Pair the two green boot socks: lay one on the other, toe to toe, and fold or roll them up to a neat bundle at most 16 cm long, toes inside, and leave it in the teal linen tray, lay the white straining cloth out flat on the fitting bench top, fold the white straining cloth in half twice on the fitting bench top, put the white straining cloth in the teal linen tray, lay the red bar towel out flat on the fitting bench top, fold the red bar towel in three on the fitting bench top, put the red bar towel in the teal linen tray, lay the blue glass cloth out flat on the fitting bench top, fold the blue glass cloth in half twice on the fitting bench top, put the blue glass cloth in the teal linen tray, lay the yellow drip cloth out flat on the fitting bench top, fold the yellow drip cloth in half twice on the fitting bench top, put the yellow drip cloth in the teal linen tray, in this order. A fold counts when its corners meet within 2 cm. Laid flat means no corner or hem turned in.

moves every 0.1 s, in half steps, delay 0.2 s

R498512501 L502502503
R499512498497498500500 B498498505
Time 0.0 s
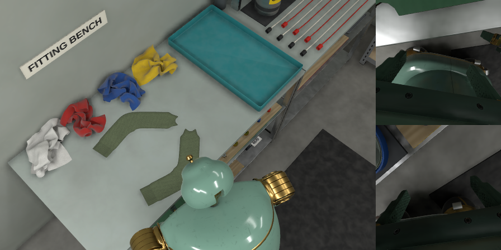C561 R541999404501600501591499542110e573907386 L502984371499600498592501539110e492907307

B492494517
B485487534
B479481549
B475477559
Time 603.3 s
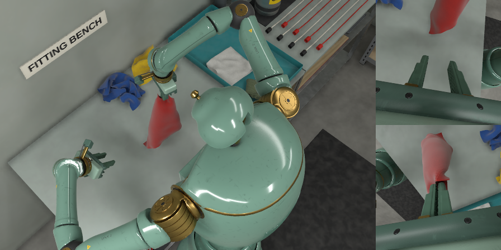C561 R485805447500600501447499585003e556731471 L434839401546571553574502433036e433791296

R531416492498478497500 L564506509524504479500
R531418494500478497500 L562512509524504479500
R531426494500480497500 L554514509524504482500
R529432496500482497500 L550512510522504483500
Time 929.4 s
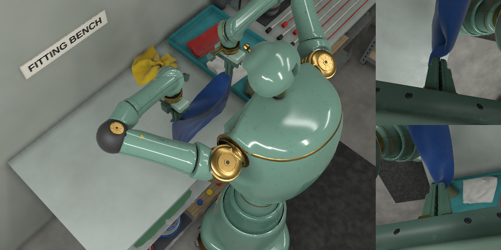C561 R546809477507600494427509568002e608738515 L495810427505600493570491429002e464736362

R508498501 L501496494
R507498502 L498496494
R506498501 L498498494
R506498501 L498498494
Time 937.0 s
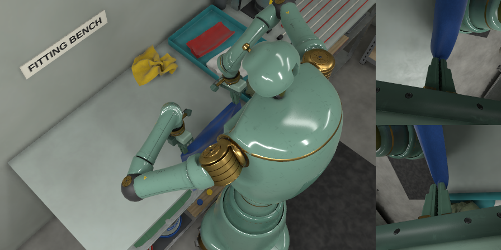C561 R557853472522595480431530566002e603768518 L502854416519596479568471432002e470805354

R475534526 L475528534e521524557
R475532524503498500500 L475528534501502502500
R475530524 L474530532
R475528524 L471528532504502502500
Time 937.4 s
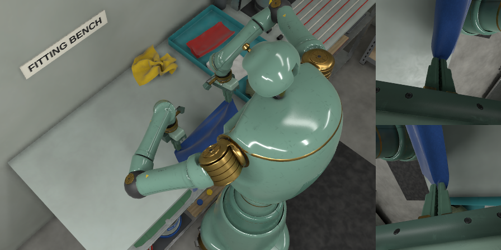C561 R550859478522595480431530566002e600772517 L495860422519596479568471432002e472808358

R475528524502498503500 L470524530506500505500
R477528522 L473522530506500505500
R477528520502498503500 L477524532506502505500
R476526518504496505500 L480522533506504505500
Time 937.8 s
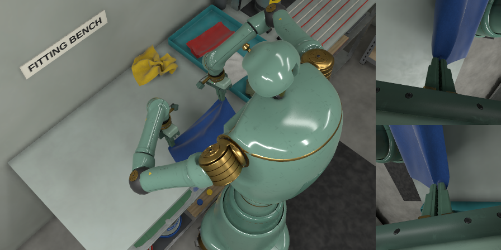C561 R543865484522596481430529565002e596775515 L489866429519596480567473431002e475811362

R476526515 L481520534506502505500
R477526512502496503500 L480518537509502506500
R479524508502494503500 L482516539509504506500
R478522504501492504500 L484514542511506504500
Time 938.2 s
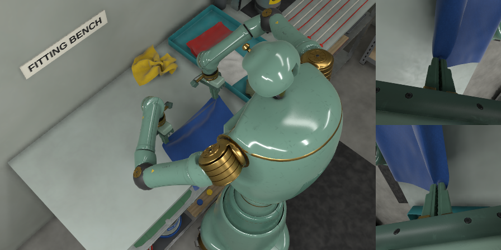C561 R537871490520596483429526566002e593780513 L482872436517597482568475431002e478813368

R476524498 L485510546512508506500
R477524492499490506500 L488504547513508508500
R478520487500488507500 L490500550515508506500
R476520481502488509500 L494496555518508507500
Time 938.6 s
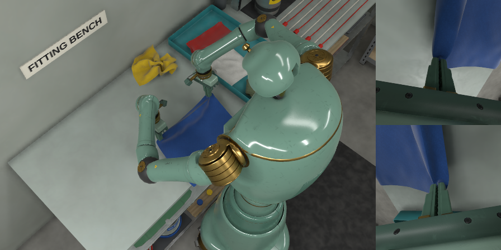C561 R530877497518597484429524566002e588784510 L475879443514598484568479430002e481815374

R472520476502486509500 L498492557520510510500
R470520470500484510500 L501490564523512510500
R467516462498482511500 L505486574526512511500
R468514454498482511500 L511480577527514510500
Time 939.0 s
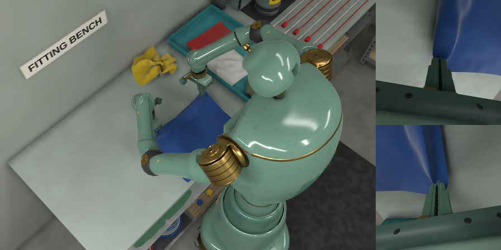C561 R523883503514598488428518567002e583789506 L468884450510599488569484429002e484815381

R469510443498480511500 L516472578527514510500
R470506430496478511500 L522462576526514508500
R476500428493478508500 L527458565
R488496414 L538448564525516504500
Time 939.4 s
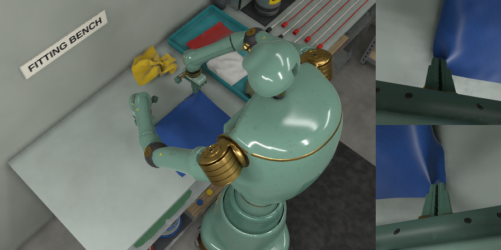C561 R516889510508599493427511568002e579793501 L462889457505600494570492429002e486813388

R494488399489476506500
R494484392
hold
hold
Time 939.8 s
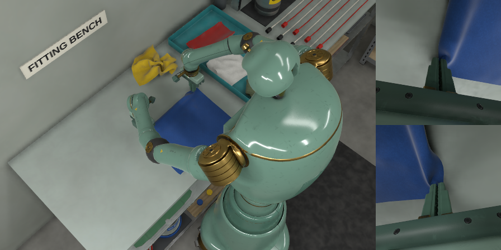C561 R513891514507600496427508568002e576795498 L459892458503600495570494429002e487812391

hold
hold
R492482393
hold
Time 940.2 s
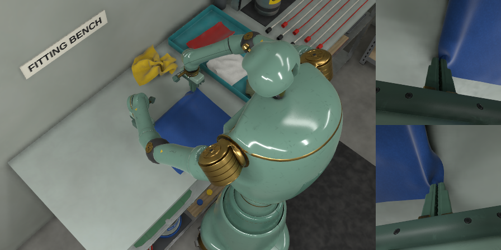C561 R513891514506600496427507568002e576795499 L459892458503600495570494429002e487812391

R492482393
hold
hold
hold
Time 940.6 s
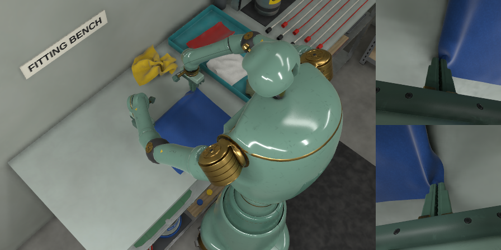C561 R513890514506600496427507568002e576795499 L459892458503600495570494429002e487812391

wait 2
R490486397489478506500 L552432566525516504500
R491486402492478509500e454516452 L549430565526516505500
R492484406494478509500 L545428564528516507500
R493484410496480511500 L546428561529516508500
R497490410497484510500 L542428556529516508500
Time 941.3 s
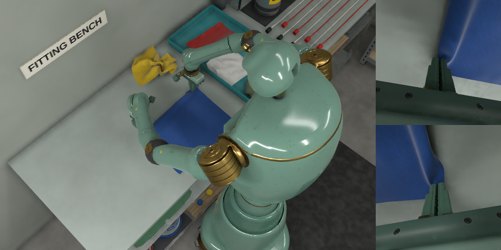C561 R512890515504600498427504568002e577794499 L458891459501600496571497429002e487812390

R497490412497484510500 L541432552526516508500
R499490416496484508500 L542438549525516506500
R500492417495486506500 L545442546522516506500
L544448545
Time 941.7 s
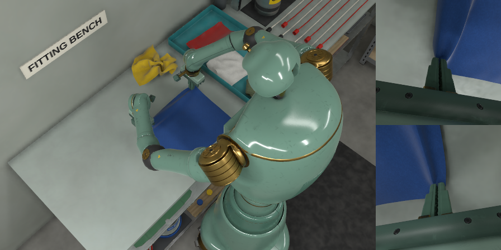C561 R511889516498600504427496569002e578791502 L456887459495600502571505429002e484813385

R502492416
hold
hold
hold
hold
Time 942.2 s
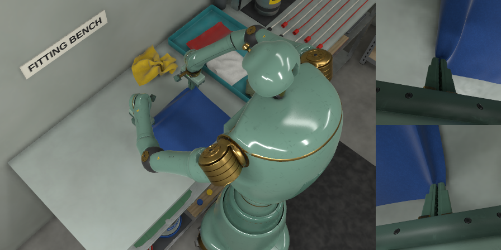C561 R511889516496600505428493569002e579791503 L456886460493600504570508429002e484813383

R503494418 L542452543
R505496416
hold
hold
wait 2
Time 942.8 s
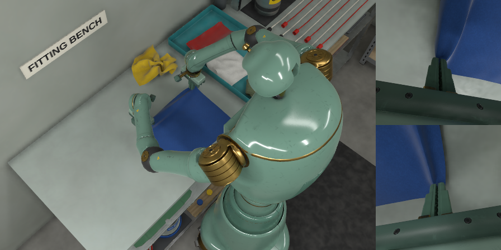C561 R511890516496600505428494569002e580791503 L456886460493600504570508429002e484813383

hold
R502494416 L544456542518514501500
L544460542520514503500
R502496416 L542466543519514506500
L541468542520514507500
R502496416488484501500 L542470539522512506500
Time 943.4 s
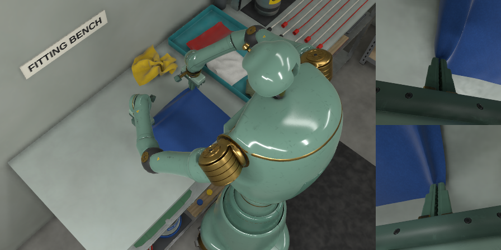C561 R511890516496600505428494569002e580791503 L456886460492600505570509430002e484814382

R502496416 L540472537520512507500
R503496415 L542472536519512506500
R502496413490484500500 L542470533518512504500
R504496412 L543470528
